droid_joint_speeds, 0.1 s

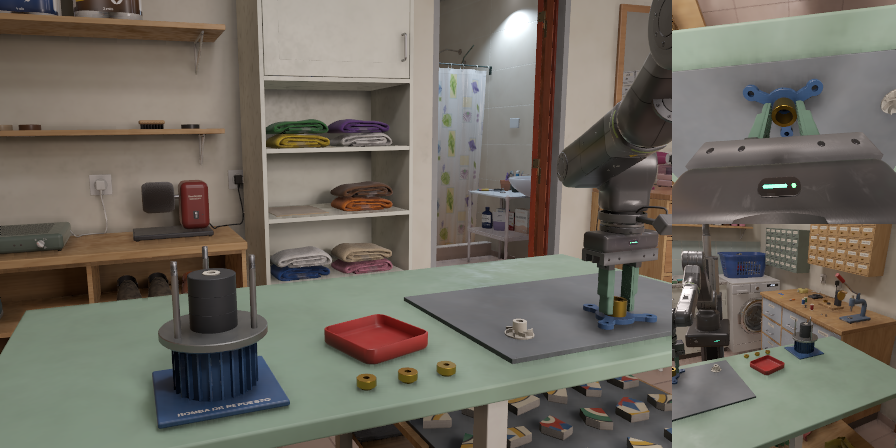R joints 2 59 50 0 71 -23, 724 -93 40, 0 0 -100, -35 94 0, 34. Torso joints 430. Camera -165 350 318, 99 1 -16, 1 -100 -1

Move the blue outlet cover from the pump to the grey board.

[-0.01, 0.00, 0.01, 0.00, 0.00, 0.01, 0.76, 0.000]
